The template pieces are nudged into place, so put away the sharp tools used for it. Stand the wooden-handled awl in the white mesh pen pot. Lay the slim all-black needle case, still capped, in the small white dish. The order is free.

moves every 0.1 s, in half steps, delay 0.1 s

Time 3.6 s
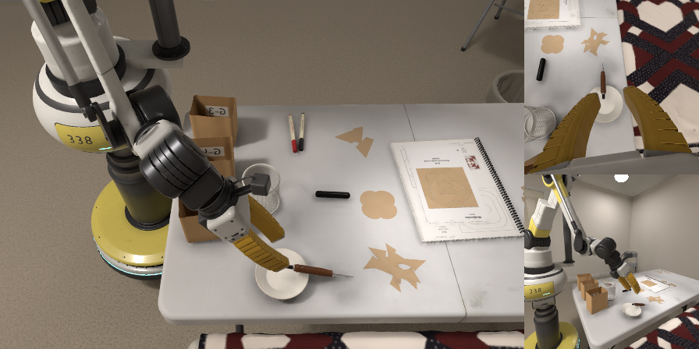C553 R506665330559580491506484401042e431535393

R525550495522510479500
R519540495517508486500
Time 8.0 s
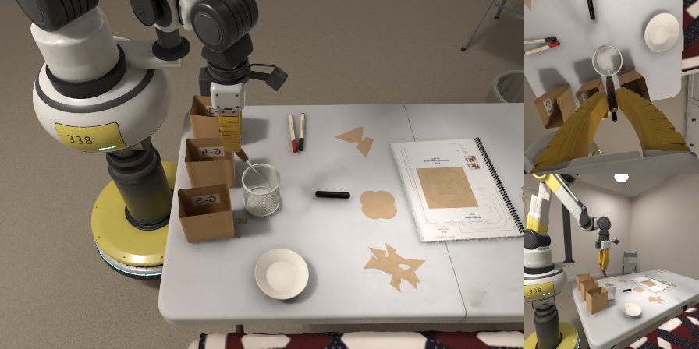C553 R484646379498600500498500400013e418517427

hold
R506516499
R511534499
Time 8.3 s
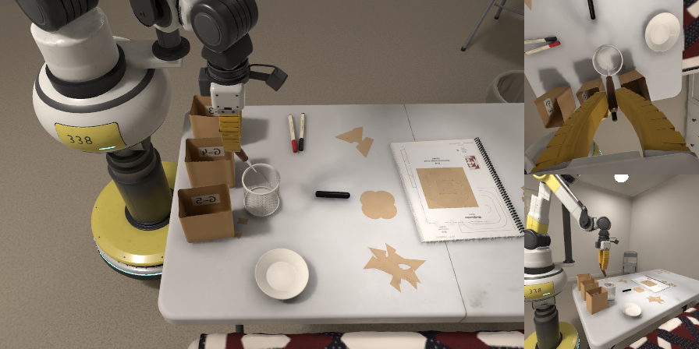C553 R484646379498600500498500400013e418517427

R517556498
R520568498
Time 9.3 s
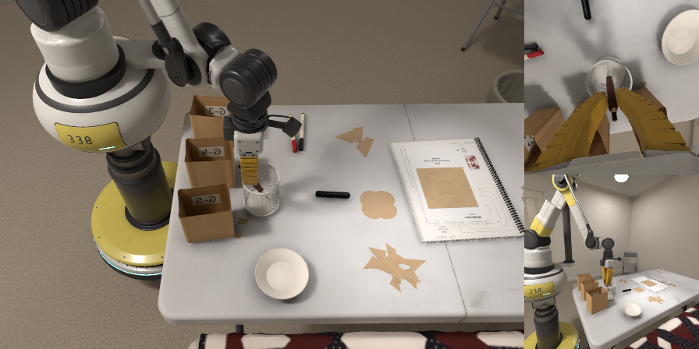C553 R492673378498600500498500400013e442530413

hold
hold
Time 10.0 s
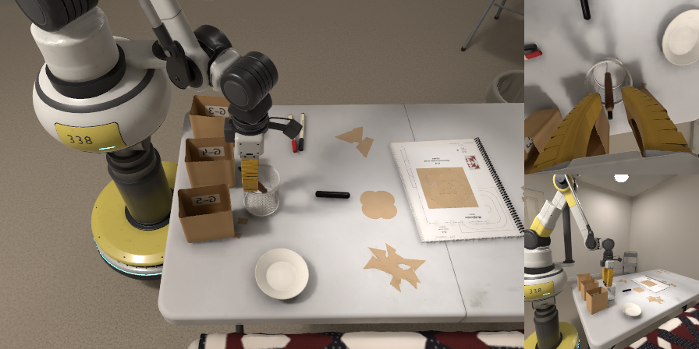C553 R492673378498600500498500400036e441530413

R523452504499502494500
R547450506497504487500
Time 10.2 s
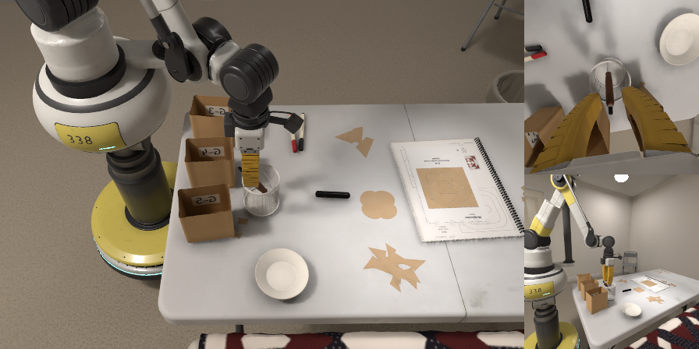C553 R493669378499600500498500400036e440528414

R575474507497508482500
R597502508496510476500
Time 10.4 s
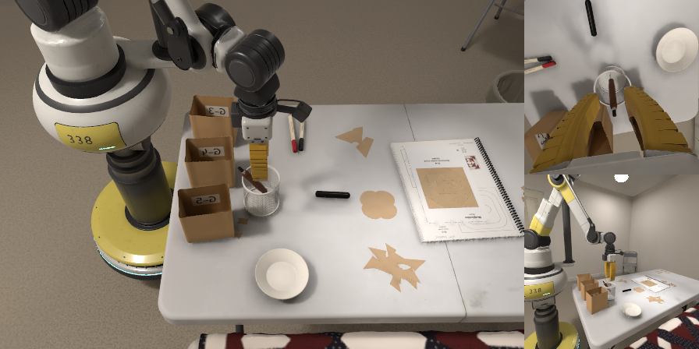C553 R502664380506600499495499400043e437526417

R606524507497510472500
R604536509497510469500
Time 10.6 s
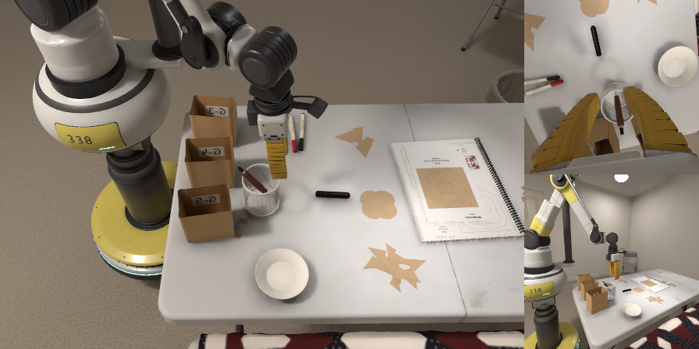C553 R514666380516599497491499400043e442529417

R593550507496510471500
R587560507496510473500
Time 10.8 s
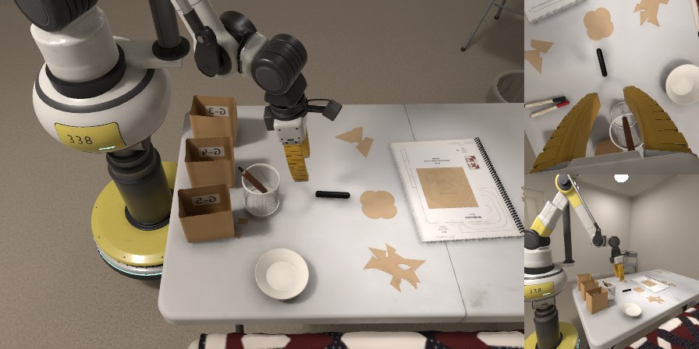C553 R524671381526597495487499401043e448533415

R575568507498510475500
R559568507498508477500
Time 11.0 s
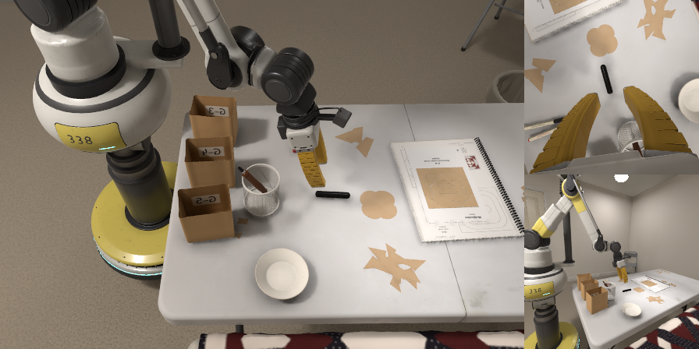C553 R532678382534594493483499401043e455539414

R543556505498504483500
R524536502500502490500
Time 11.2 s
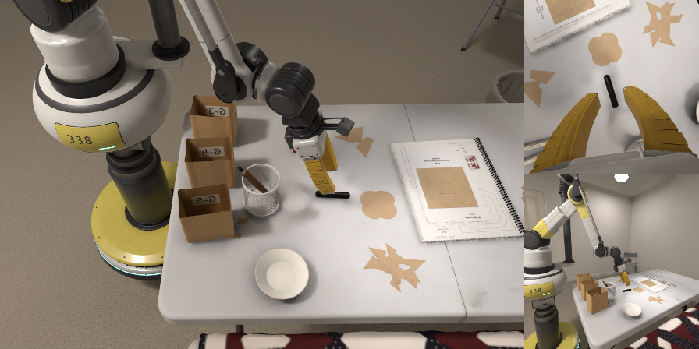C553 R536684383539592492481499402043e458543413

R510518500499502494500
hold
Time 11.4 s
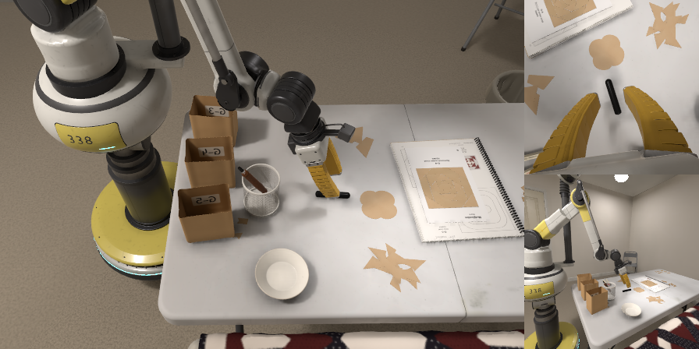C553 R538687383542591492480500402043e462546412

hold
hold
R503514500
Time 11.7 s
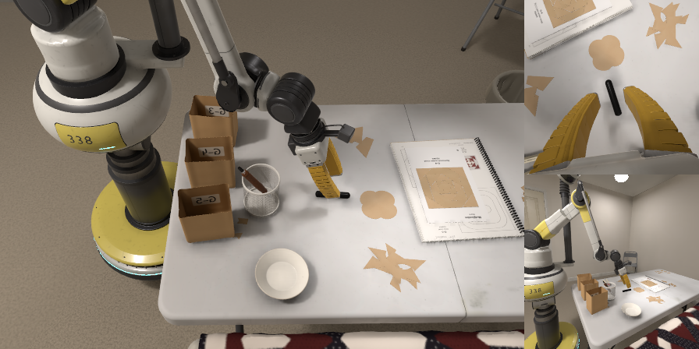C553 R539687383542590491480500402043e462547412

R508528499500500497500
R511538499499500494500
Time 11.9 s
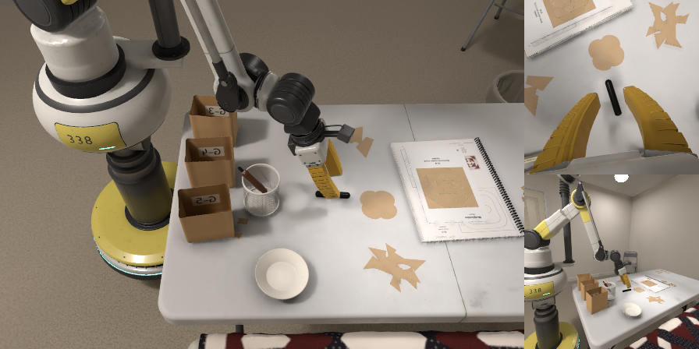C553 R539689383542590491480500402043e464550411

R511540499
R508534499500500497500
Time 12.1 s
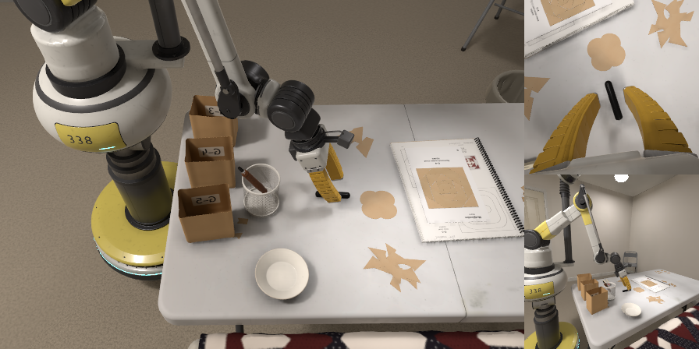C553 R540692383544589491480500402043e466552410

R506526499498500499467
R502514501
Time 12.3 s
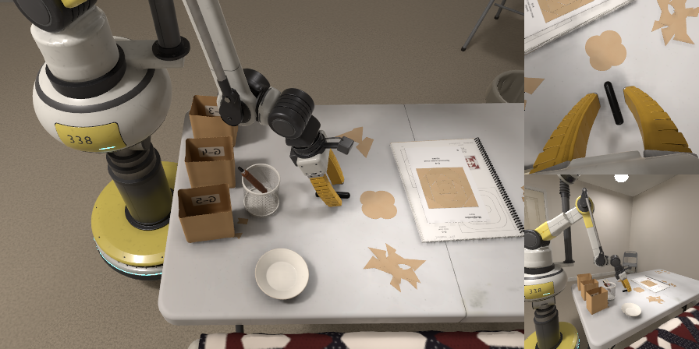C553 R541697383545589491480500402043e469557409

R500504500
R500502500
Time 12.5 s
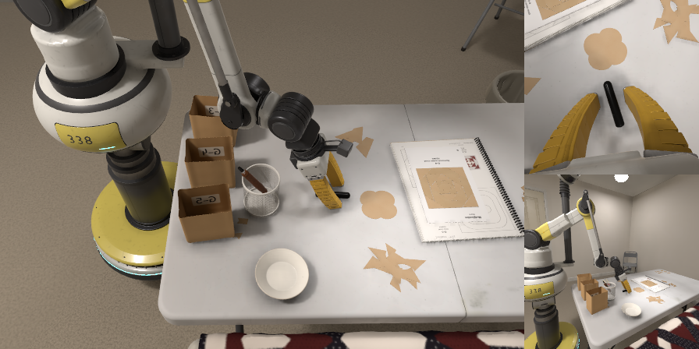C553 R541698383545589491480500402041e469557409

hold
hold
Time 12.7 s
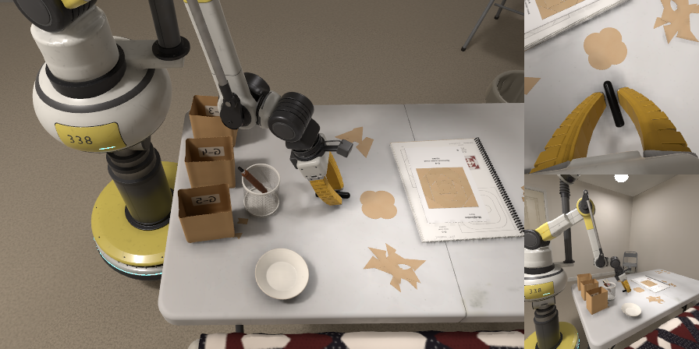C553 R541698383545589490480500402015e469557409

R501500498500500500495
hold
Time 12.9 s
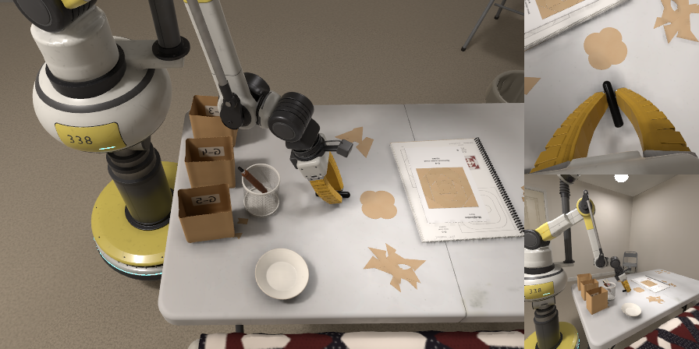C553 R541698383545589490480500402014e469557409

R500502500
hold
